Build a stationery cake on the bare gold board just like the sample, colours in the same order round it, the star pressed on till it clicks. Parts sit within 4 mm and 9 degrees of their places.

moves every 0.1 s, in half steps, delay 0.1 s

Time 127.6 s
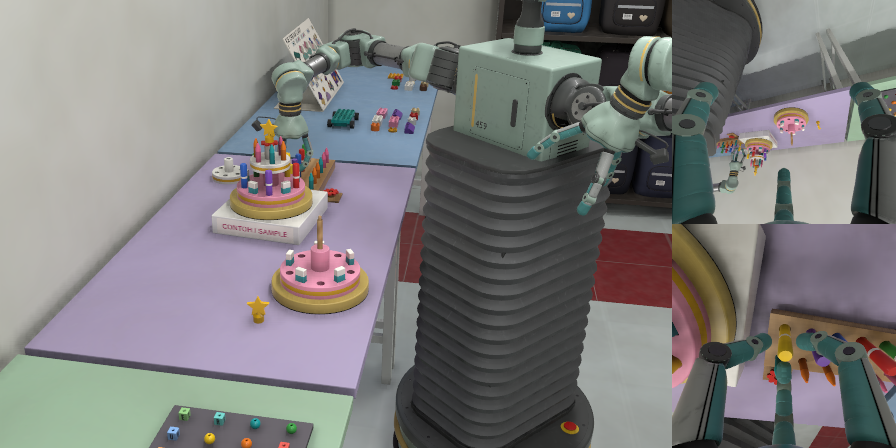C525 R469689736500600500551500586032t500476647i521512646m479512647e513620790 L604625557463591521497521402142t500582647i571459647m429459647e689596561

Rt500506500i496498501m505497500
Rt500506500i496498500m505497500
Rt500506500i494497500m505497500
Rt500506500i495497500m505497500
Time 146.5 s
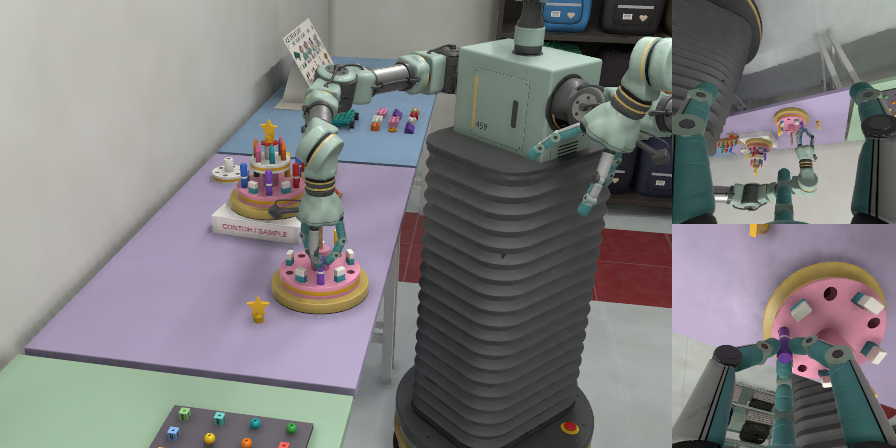C525 R493684592500600500527500596014t500486647i514508646m487508646e499614662 L604625557463590521496521402142t500582647i571459647m429459647e690596561

Rt500497500i502502500m497502500
Rt500497500i503502500m497502500
Rt500493500i505503500m495503500
hold
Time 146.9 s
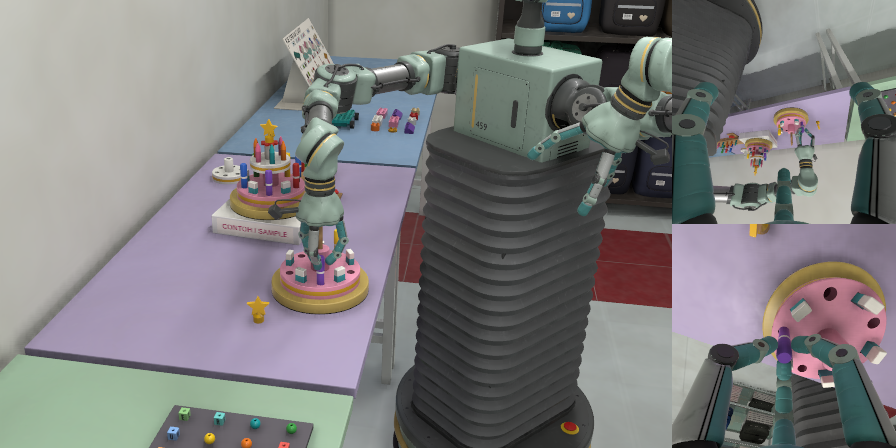C525 R493684592500600500527500596024t500480646i517510646m483510646e499614662 L604625557463590521496521402142t500582647i571459647m429459647e690596561

hold
hold
R502494502t500499500
R502480502
R501458504t500499500i502501500m498501500
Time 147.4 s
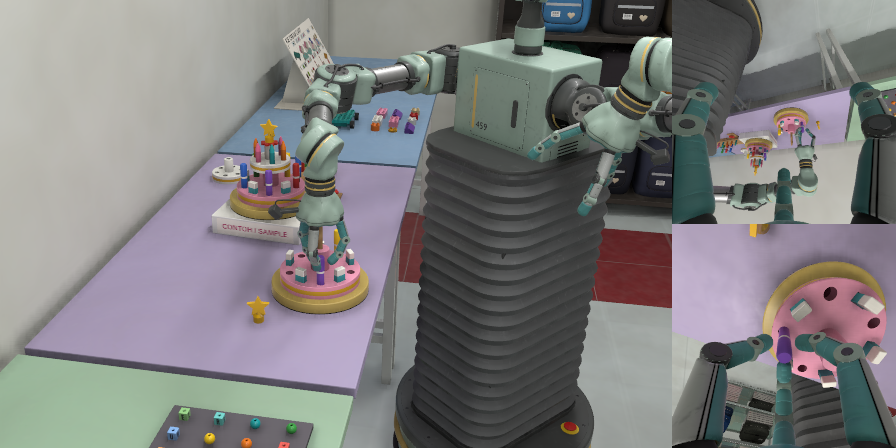C525 R493684592500600500527500596029t500477646i519511646m481511646e499613662 L604625557463590521496521402142t500582647i571459647m429459647e690596561

R495418517t500499500
R489386541500502500500
R477358579500504500500
R469350617500506500500
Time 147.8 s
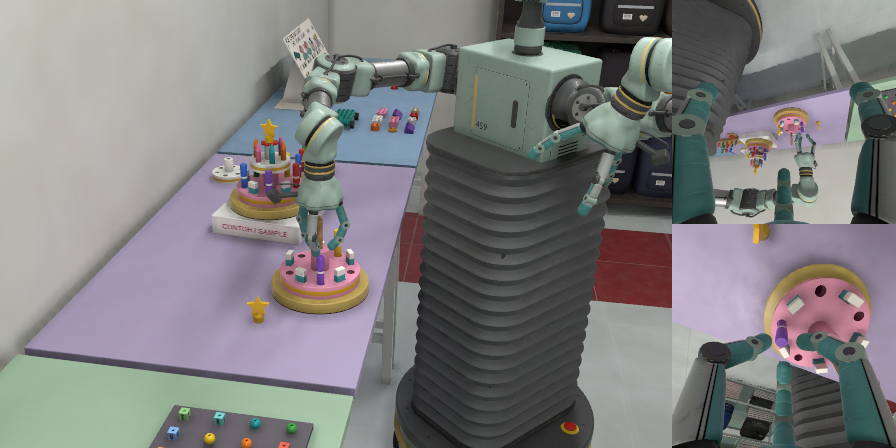C525 R491667597500600499528501596032t500476646i521512646m479512646e496602668 L604625557463590521496521402142t500582647i571459647m429459647e690596561

R462354648500506500500
R459368666500508500500
R460400674502508498500
R462436676502508498500
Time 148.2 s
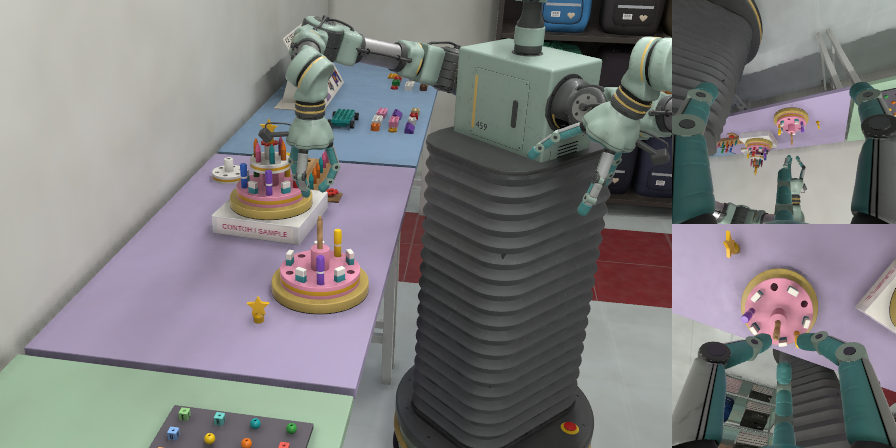C525 R484645622499600499532502595033t500476646i521512646m479512646e488587694 L604625557463590521496521402142t500582647i571459647m429459647e690596561

R464470675502508498500
R466488675502508498500
R470496677502508498500
R472498678502508500500
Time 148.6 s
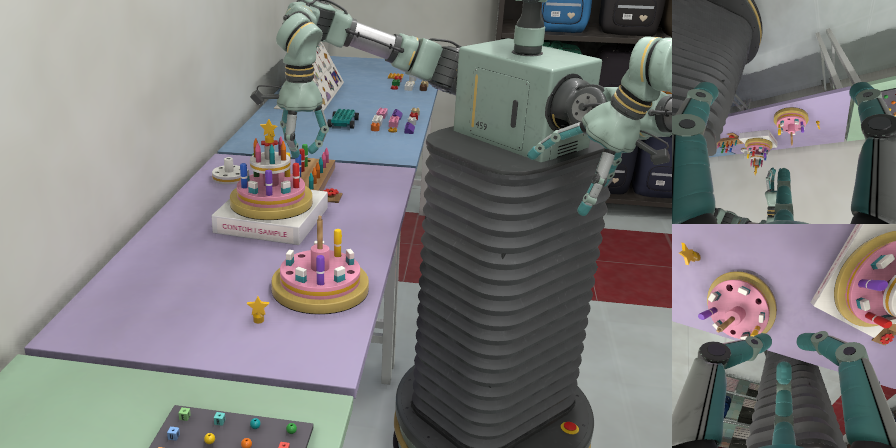C525 R479641651500600499536501593033t500476646i521512646m479512646e485585722 L604625557463590521496521402142t500582647i571459647m429459647e690596561

R476498676500508500500
R478498675500508500500
R482500675502508498500
R484500676502508498500
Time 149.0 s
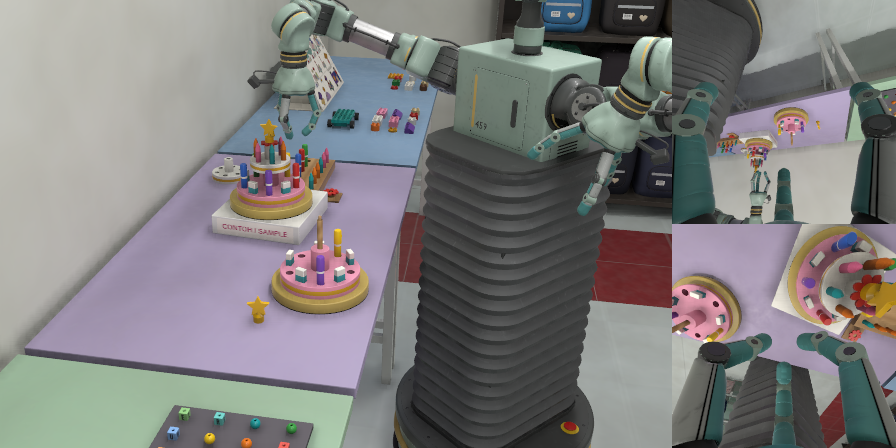C525 R475641680499600499540501591033t500476646i521512646m479512646e489589750 L604625557463590521496521402142t500582647i571459647m429459647e690596561

R486506676502508500500
R488516676502508500500
R492548677502508500500
R494584677502508500500
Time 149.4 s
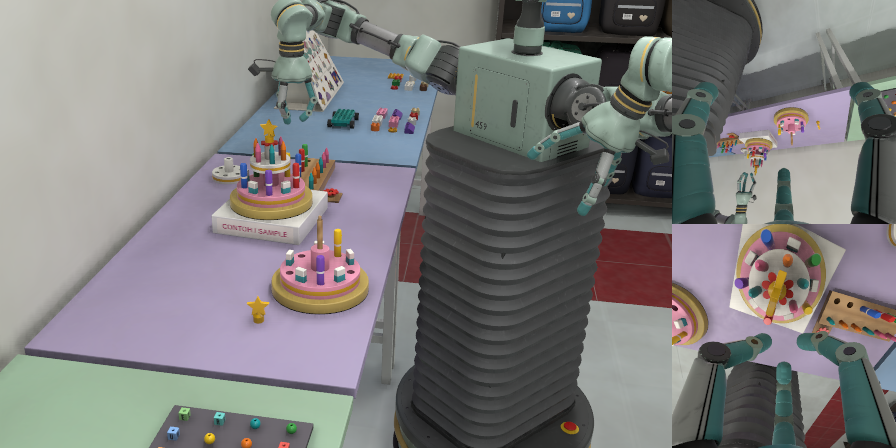C525 R472644710499600499545501590033t500476646i521512646m479512646e500599774 L604625557463590521496521402142t500582647i571459647m429459647e689596561

R498618678502508498500
R500638676502508500500
R503646671502508500500
R505642659502506500500
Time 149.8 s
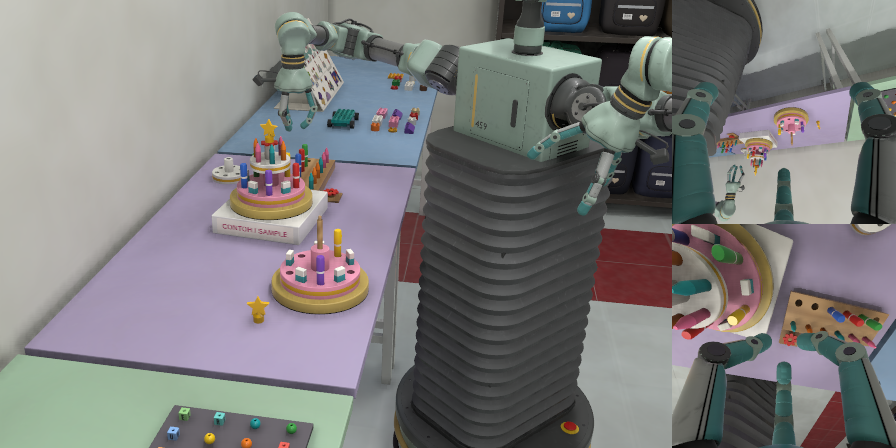C525 R472665739500600499549501587033t500476646i521512646m479512646e516623792 L604625557463590521496521402142t500582647i571459647m429459647e689596561

R506614629502506500500
R506582592
R504544551
hold
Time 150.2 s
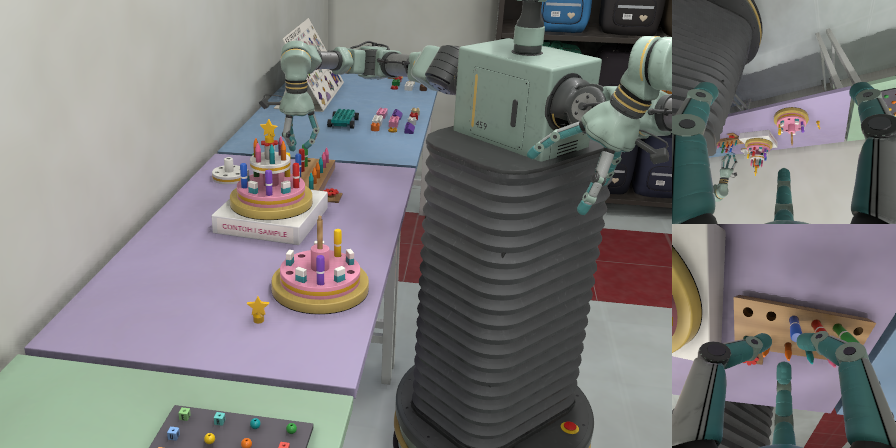C525 R473681756500600499551501586033t500476646i521512646m479512646e529633799 L604625557463591521496521402142t500582647i571459647m429459647e689596561

hold
R502498502502500500500
hold
hold
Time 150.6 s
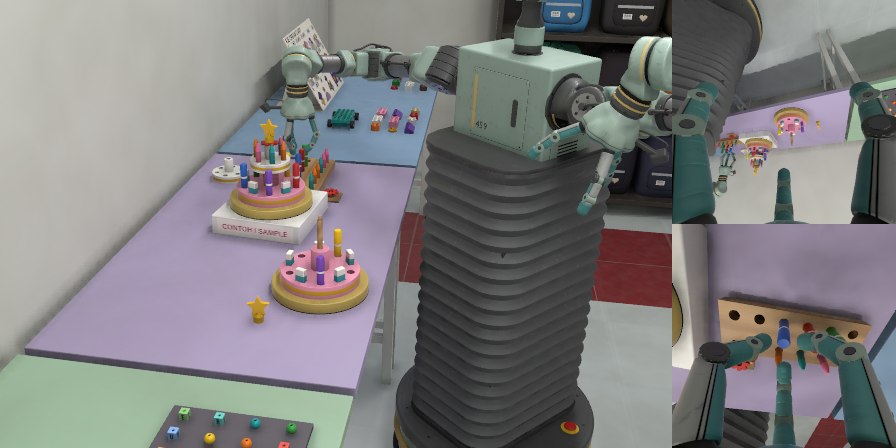C525 R473683758500600500551500586033t500476646i521512646m479512646e529633799 L604625557463591521497521402142t500582647i571459647m429459647e689596561

R502512498e496488499
R502526498e500486502
R502534498e498492500
R502530500
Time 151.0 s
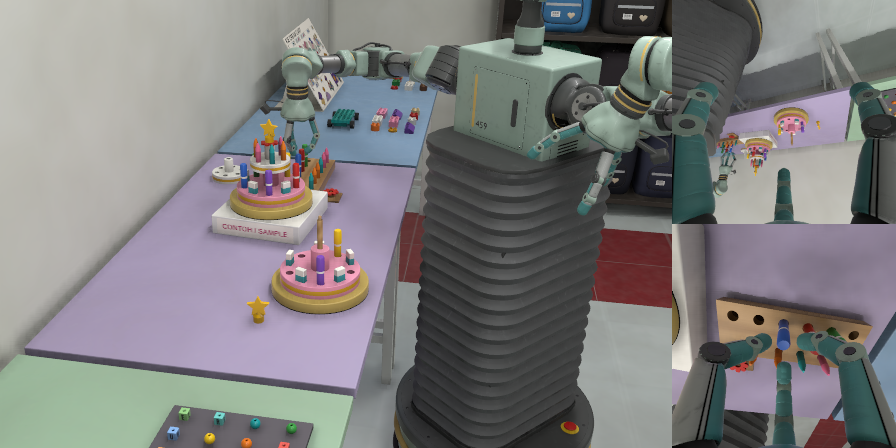C525 R473685757500600500551500586033t500476646i521512646m479512646e529631799 L604625557463591521496521402142t500582647i571459647m429459647e689596561

R502518500500500500500
hold
hold
Rt500504500i497498500m503498500
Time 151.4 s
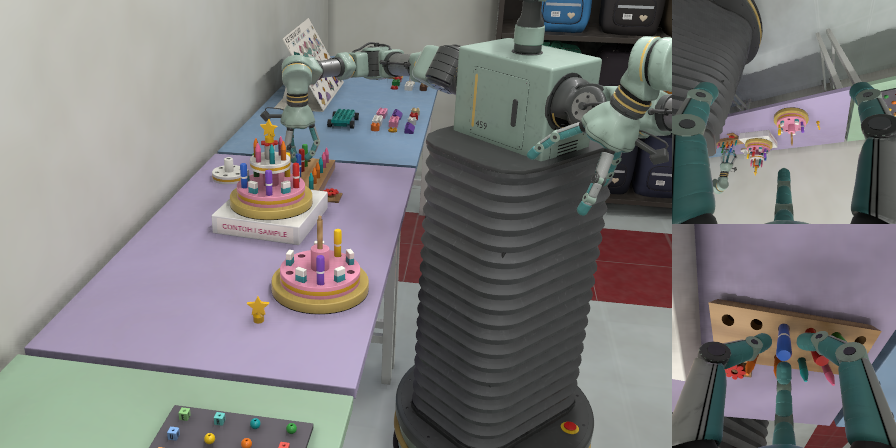C525 R473689757500600500551500586033t500476646i521512646m479512646e529632799 L604625557463591521496521402142t500582647i571459647m429459647e689596561

Rt500505500i496498500
Rt500505500i496498500m503498500
Rt500505500i496498500m503498500
Rt500505500i496498500m503498500
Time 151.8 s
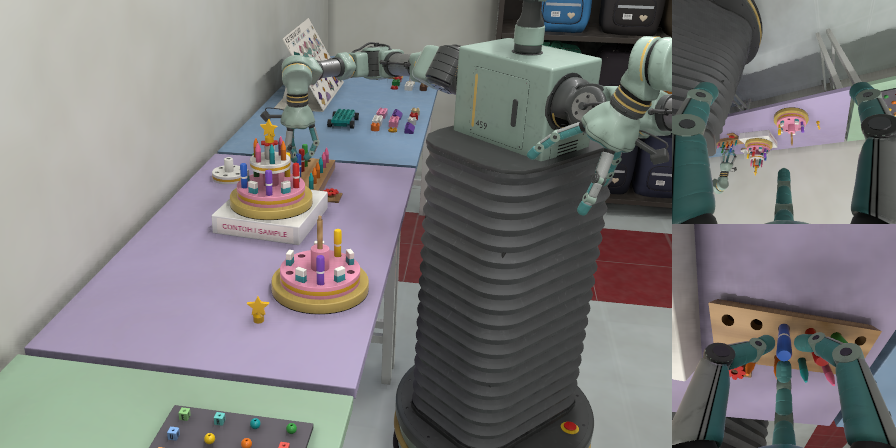C525 R473689757500600500551500586024t500481646i517510646m482510646e529632799 L604625557463591521496521402142t500582647i571459647m429459647e689596561

Rt500505500i496497500m503498500
Rt500505500i496497500m504498500
Rt500505500i496497500
Rt500501500i499500500m500501500
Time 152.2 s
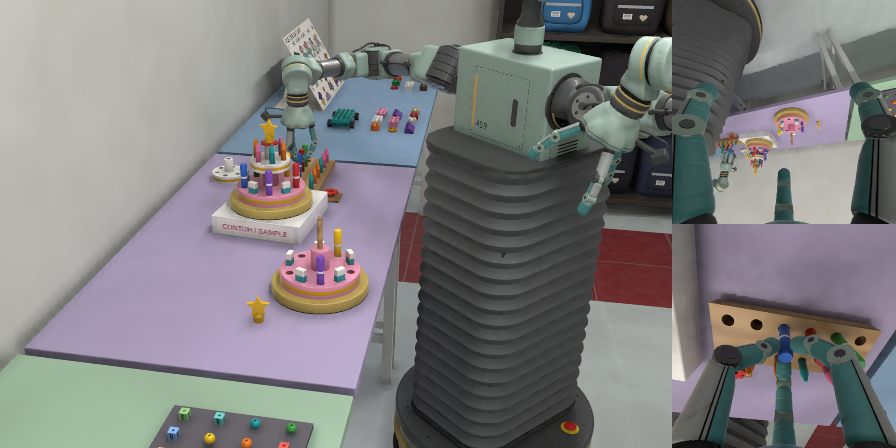C525 R473689757500600500551500586014t500487647i514508647m485508647e529632799 L604625557463591521496521402142t500582647i571459647m429459647e689596561

Rt500505497i493496496m506496497
Rt500510494i486492491m513492492
Rt500513492i483489488m518490489
Ri484490490m517491490
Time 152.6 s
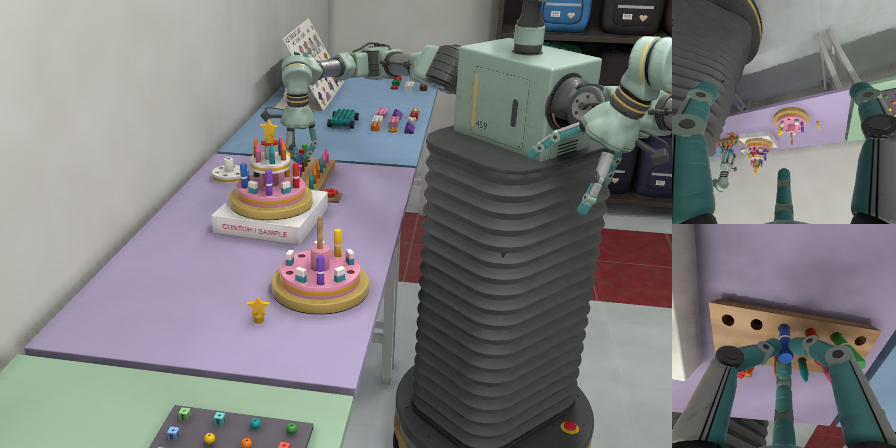C525 R473689757500600500551500586011t500489646i512507646m486508646e529632799 L604625557463591521496521402142t500582647i571459647m429459647e689596561

hold
Rt500512494
hold
hold
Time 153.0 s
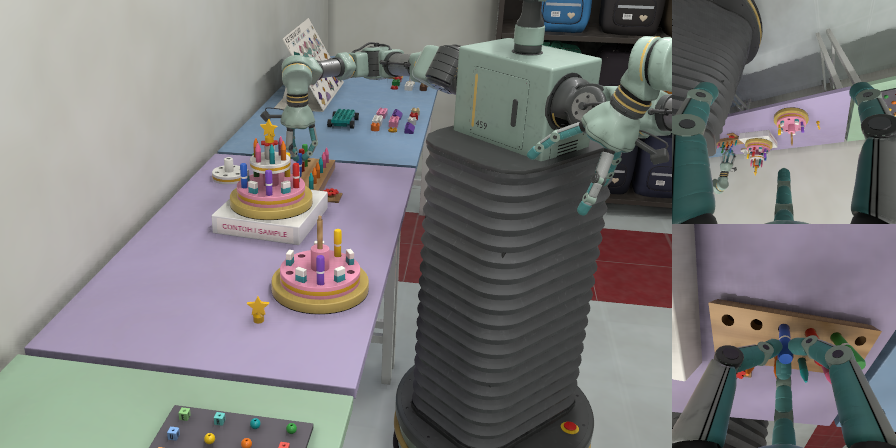C525 R473689757500600500551500586011t500489646i512507646m486507645e529632799 L604625557463591521496521402142t500582647i571459647m429459647e689596561

R502498498
hold
hold
hold
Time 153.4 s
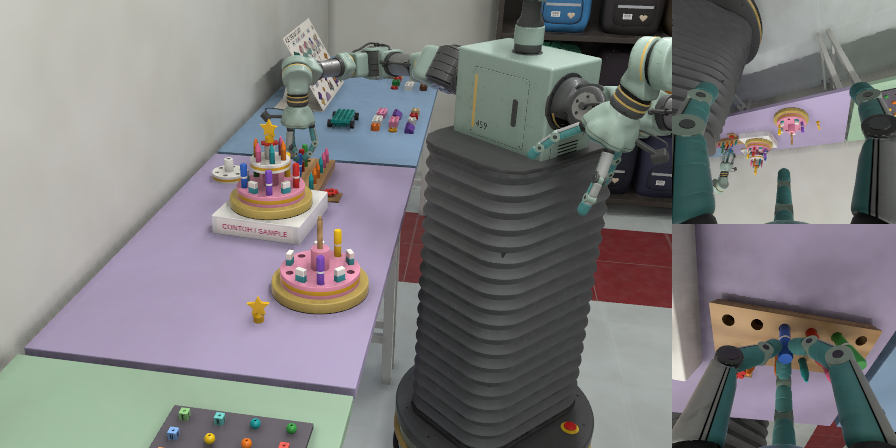C525 R473689757500600500551500586011t500489646i512507646m486507645e529632799 L604625557463591521496521402142t500582647i571459647m429459647e689596561

hold
R502478500
R502454498
R502412488
R503380470e469462489
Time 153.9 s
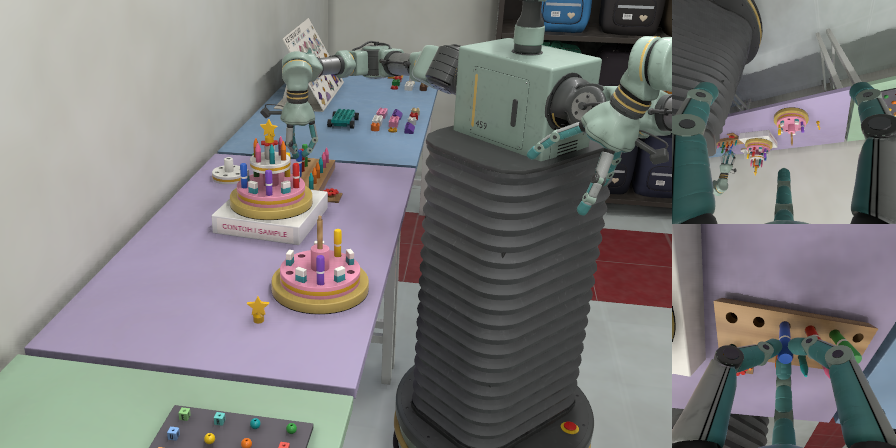C525 R473680756500600500551500586011t500489646i512507646m486507645e529630799 L604625557463591521496521402142t500582647i571459647m429459647e689596561

R503354432e442450472
R506344389
R505338353
R507342331
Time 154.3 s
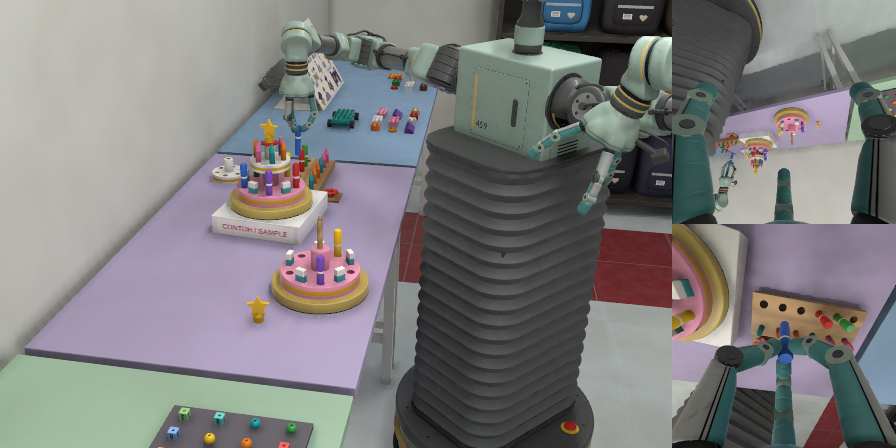C525 R473654738500600500551500586011t500489646i512507646m486507645e516620792 L604625557463591521497521402142t500582647i571459647m429459647e689596561

R508362321
R509390319
R509432319e410414368
R509466319
